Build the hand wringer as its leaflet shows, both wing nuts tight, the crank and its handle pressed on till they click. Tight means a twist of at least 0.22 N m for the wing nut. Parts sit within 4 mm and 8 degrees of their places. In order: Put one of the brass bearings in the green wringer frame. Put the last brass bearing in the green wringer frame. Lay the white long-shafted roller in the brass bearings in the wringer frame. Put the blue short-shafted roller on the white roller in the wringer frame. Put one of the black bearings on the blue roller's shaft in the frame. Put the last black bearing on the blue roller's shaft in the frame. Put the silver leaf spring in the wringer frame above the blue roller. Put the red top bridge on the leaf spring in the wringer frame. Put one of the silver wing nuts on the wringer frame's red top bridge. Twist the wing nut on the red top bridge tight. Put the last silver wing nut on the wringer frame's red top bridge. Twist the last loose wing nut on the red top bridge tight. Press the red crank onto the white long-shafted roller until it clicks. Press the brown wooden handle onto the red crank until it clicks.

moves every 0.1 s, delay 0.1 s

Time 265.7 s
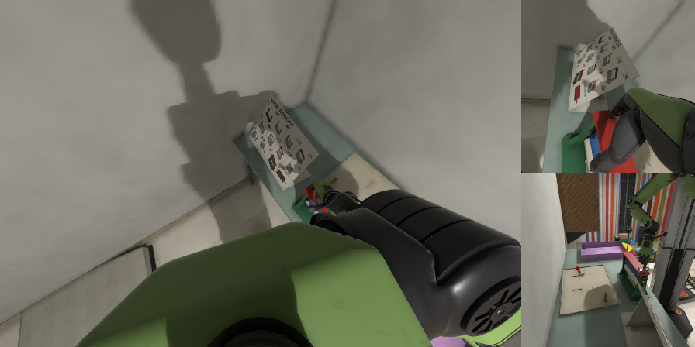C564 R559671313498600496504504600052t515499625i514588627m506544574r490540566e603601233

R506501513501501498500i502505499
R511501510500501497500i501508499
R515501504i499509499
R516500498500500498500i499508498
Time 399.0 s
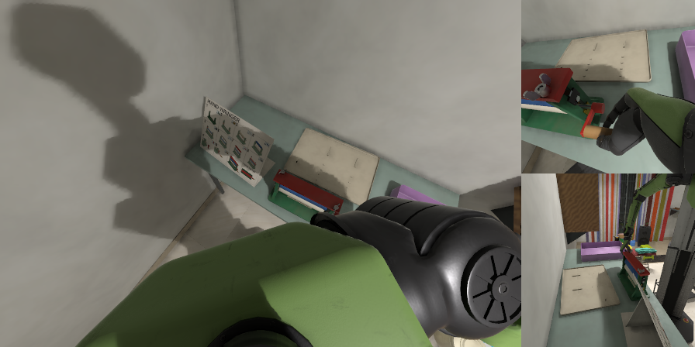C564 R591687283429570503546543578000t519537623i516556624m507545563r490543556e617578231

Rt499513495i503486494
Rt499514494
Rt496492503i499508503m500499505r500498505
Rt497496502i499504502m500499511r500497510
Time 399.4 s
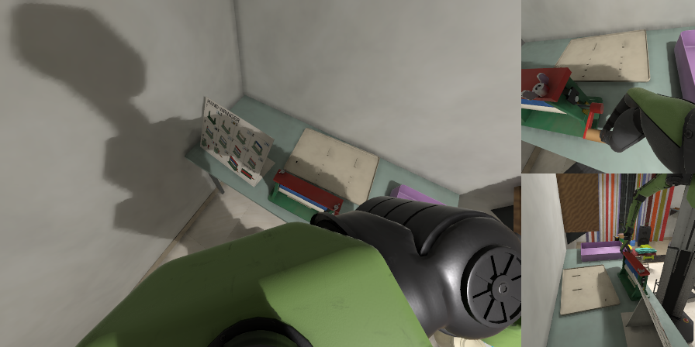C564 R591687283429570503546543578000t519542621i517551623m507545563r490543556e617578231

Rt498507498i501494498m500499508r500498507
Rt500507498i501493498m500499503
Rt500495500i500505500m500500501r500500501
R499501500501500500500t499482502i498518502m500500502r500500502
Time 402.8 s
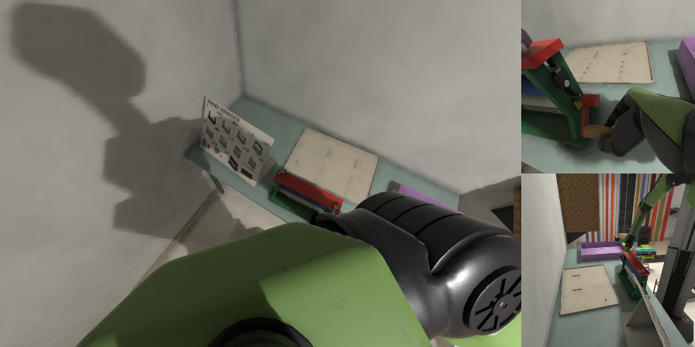C564 R592702286436575517549523584008t514528625i516558625m507544567r490541560e604597225

R507508513504500498500
R507506513503500498500t505515496i501493498m500500497r500501498
R507503513502500498500t505517495i501493498m500501498r500501498
R507500512502500499500t506517495
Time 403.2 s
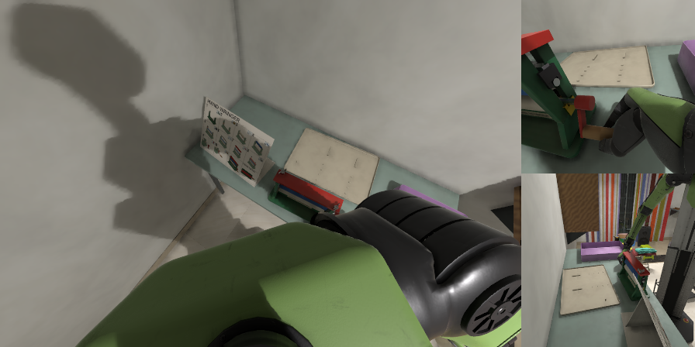C564 R594706290438576521550517585008t513527625i516556624m507544564r490542557e600602229

R506498511502500499500r500501499
R504497509t507518495m500501499
R503497506
Rt508517495
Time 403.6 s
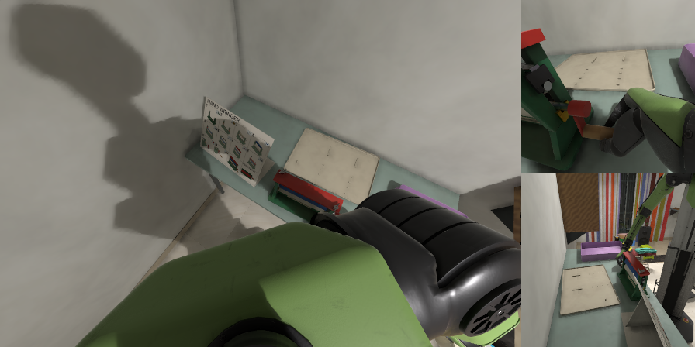C564 R596707294439576523550514585008t512528624i516556625m507545563r490543556e599604231

R501496502
hold
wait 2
R501496503t509517495i500494498
R502496505
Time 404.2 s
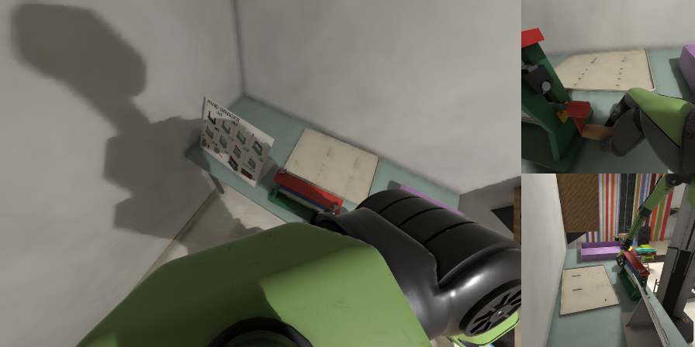C564 R596707294440576523550514585008t513528624i516556625m507545562r490543556e599605231

R502495505
R502495505501499501500i501493497
hold
R501496504
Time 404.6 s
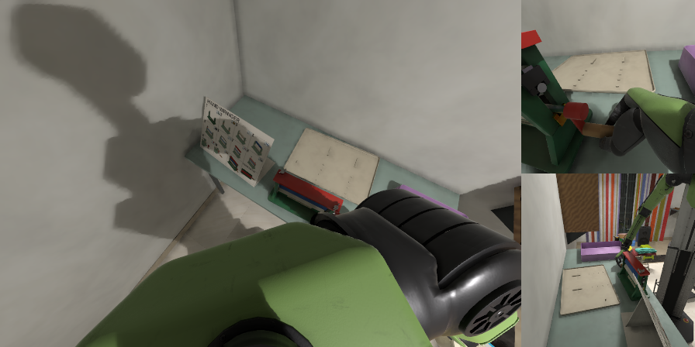C564 R597707295440576524550513585006t514531624i516557625m507545562r490543556e599605232

R500496503500500500500t508514496
hold
hold
R500497501
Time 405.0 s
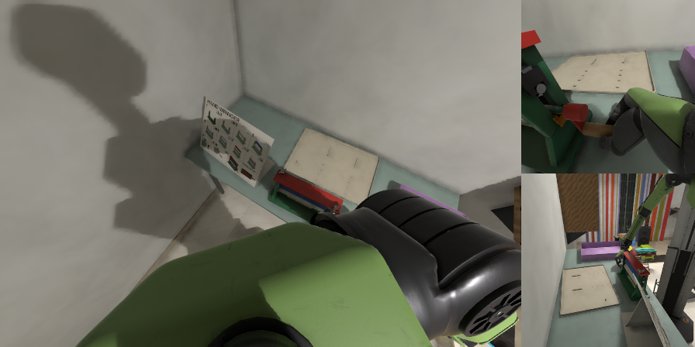C564 R597707295440576524550513585006t514531624i516558625m507545562r490543556e599605232

R499499500
R498500499501500500500
R498500499
R499500499i501490497
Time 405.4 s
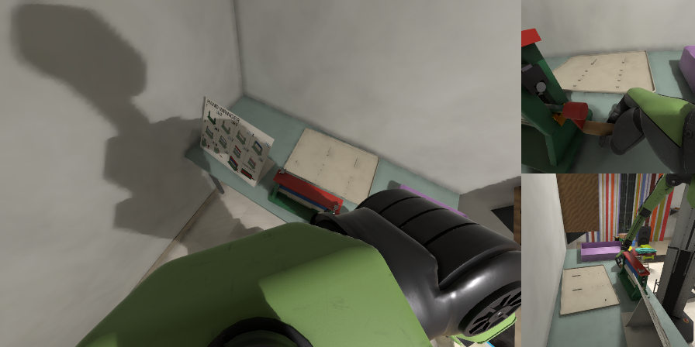C564 R597708295440576524550512586003t516534623i516558625m507545562r490543556e599605233

hold
R499499500
hold
R499499500
hold
Rt504508498i501492498
Rt501503499i500497499
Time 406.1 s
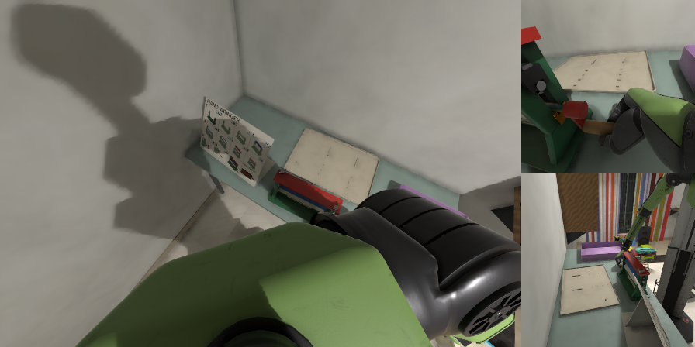C564 R597708295440576524550512586002t516535623i516558625m507545562r490543556e598606233

Rt500499500i500501500
Rt501498500i500502500
Rt501497500i500501499
Ri500500499
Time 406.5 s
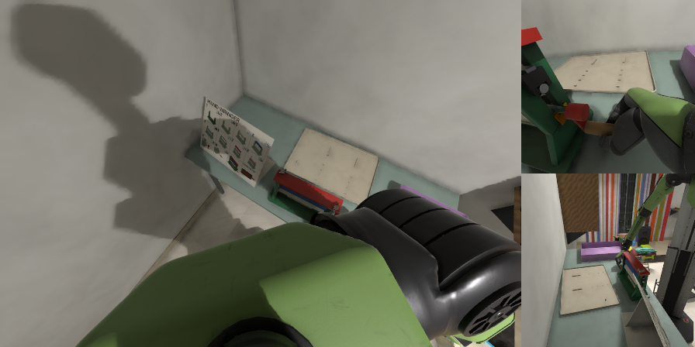C564 R597708295440576524550512586007t515532624i515562626m507545562r490543556e598606233

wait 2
R500500499
hold
R500499498t500501500
R499498498499500500500i500498499
R499498498
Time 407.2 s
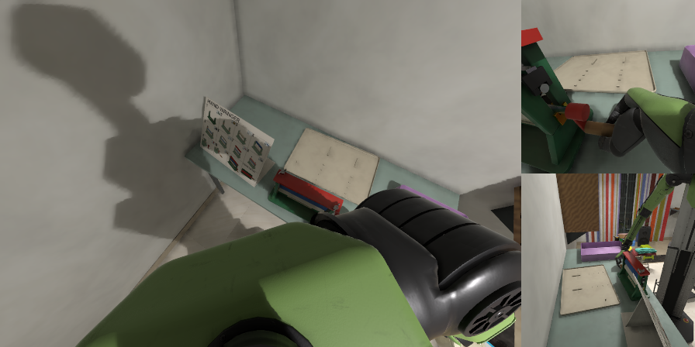C564 R597707295440576524550513586009t516531623i515564625m507545562r490543556e599605232

R499498498
R499498498500500501500
hold
R499499500500500500500i500497499
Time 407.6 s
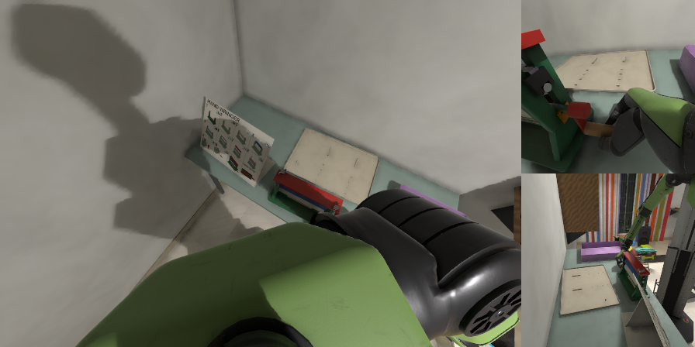C564 R596707294439576523550514586009t516530624i515564625m507545562r490543556e599604231

hold
Rt501502499
R500500500t501497499i500503500m500500502r500499502
Rt500486500i500514500m500500504r500499505
Rt500476500i500523500m499498508r500499505
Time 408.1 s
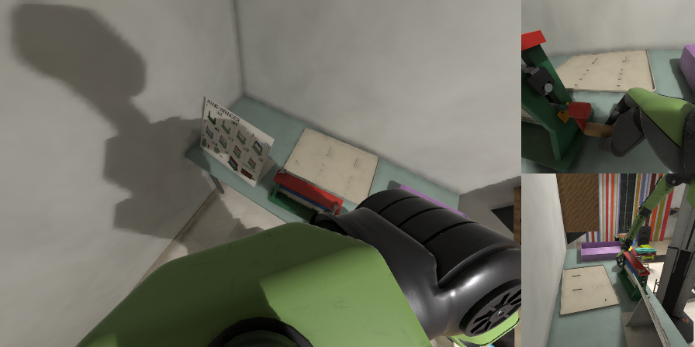C564 R596707294439576523550514586010t516530623i515564625m507545563r490543556e599604231

Rt499483501i500517500m499500506r500499505
Ri500507500m500500506r500499505
Rm500499504r500499505
R501499500m500499503
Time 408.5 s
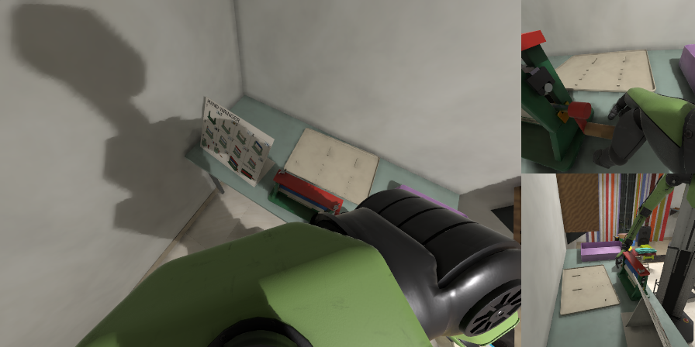C564 R596707294439576523550514586041t515509624i515585625m506545571r490541563e599604231

R505496498t500501500
R510493495499499501500
R514491493499499501500
R516488493499498502500
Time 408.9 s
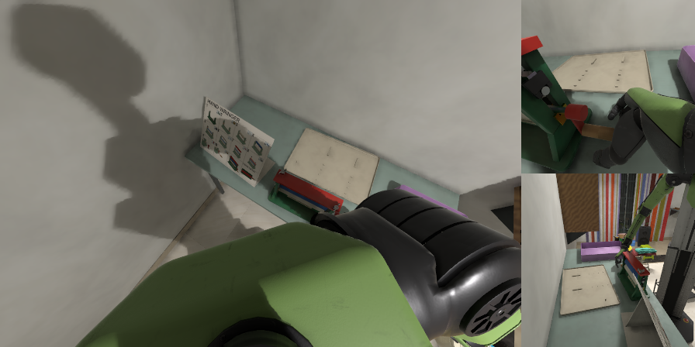C564 R599705293439576522549515586040t515509624i515584625m506544574r490541566e601603231

R519482492499497503500
R522477490499496504500
R522471491498495506500
R520467492498494508500
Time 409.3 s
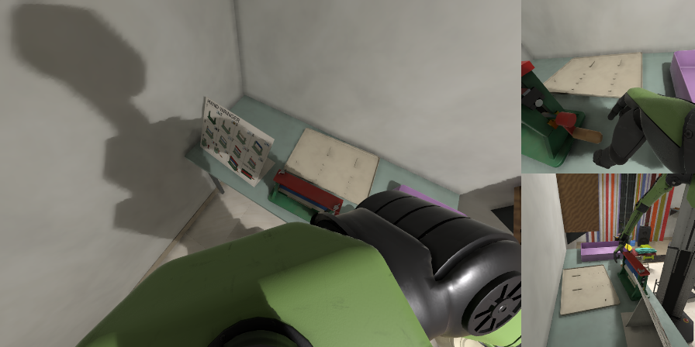C564 R607698289435573518545518588040t515509624i515584625m506544574r490541566e608596233

R517469493497493507500
R513475495497494505500
R507485497498497504500
hold
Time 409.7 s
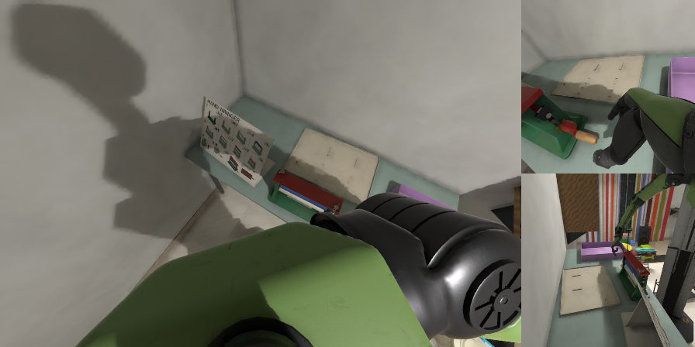C564 R614685286427567509534526590040t515509624i515584625m506544574r490541566e616585236

hold
hold
hold
hold
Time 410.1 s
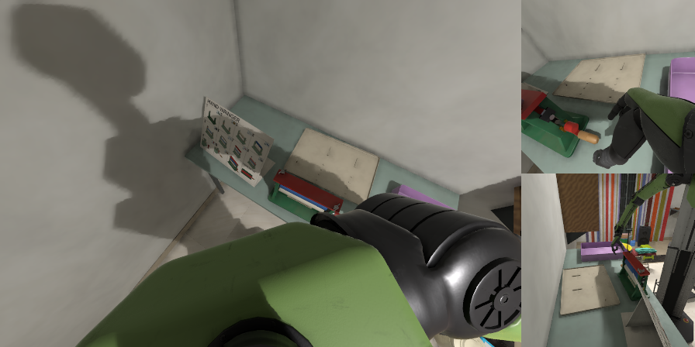C564 R615683285425566508533527590040t515509624i515584625m506544574r490541566e616584237

hold
hold
hold
hold
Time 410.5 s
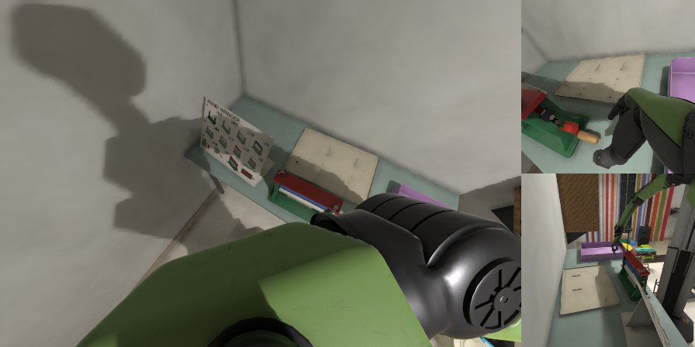C564 R615683285425566508533527590040t515509624i515584625m506544574r490541566e616584237

hold
hold
hold
hold
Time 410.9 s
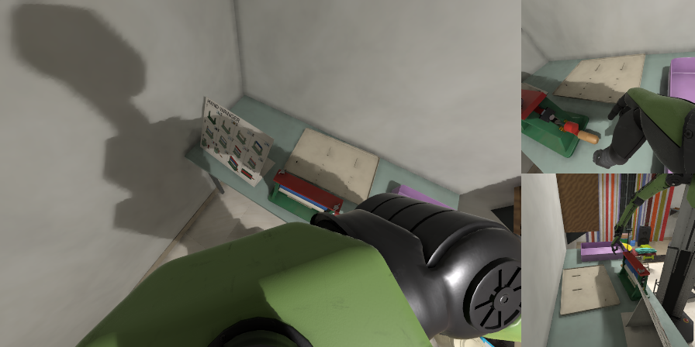C564 R615683285425566508534527590040t515509624i515584625m506544574r490541566e616584237

done
